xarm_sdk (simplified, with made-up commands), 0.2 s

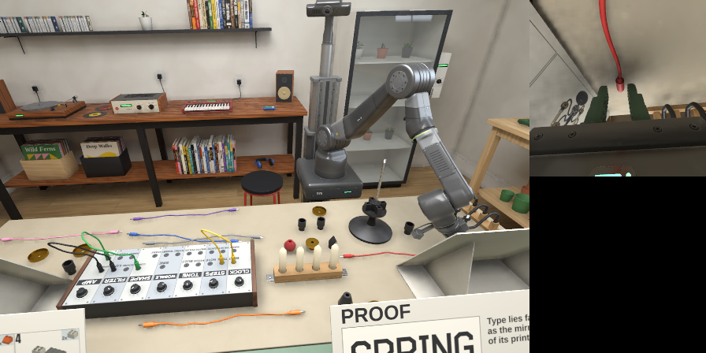R 552 297 24, 0 63 -78, -100 1 0, 26. Base. Camera 1175 -364 668, -87 4 -49, 6 100 -2
arm.set_servo_cartesian([551.9, 297.1, 24.0, 179.9, 38.8, -90.4])
arm.set_gripper_position(202)
base.move(0.0, 0.0, 0.0)

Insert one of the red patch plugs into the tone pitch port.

arm.set_servo_cartesian([550.8, 299.3, 16.1, 180.1, 38.8, -90.3])
base.move(-0.1, -0.2, 0.0)
